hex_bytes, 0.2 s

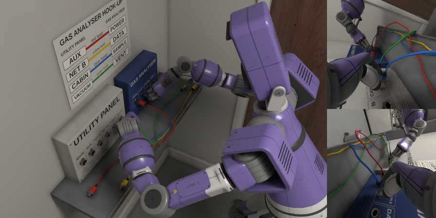R -65 1000 1155, -61 73 31, -44 2 -90, 3, tips 15 34 124, 17 59 126, 6 45 63, -10 43 56. L -176 1002 950, -58 73 36, -54 -2 -84, 4, tips 18 -33 124, 17 -58 125, 7 -45 63, -10 -43 55. Base. Camera 1108, 0 68 73, 100 0 0

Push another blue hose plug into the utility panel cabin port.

7E27F381A7D98097ECFFF80D84E7C080D7B47C08008008008008008007E7809827800800800FFF8017B37C080D84C7C0800800800800800800800800800
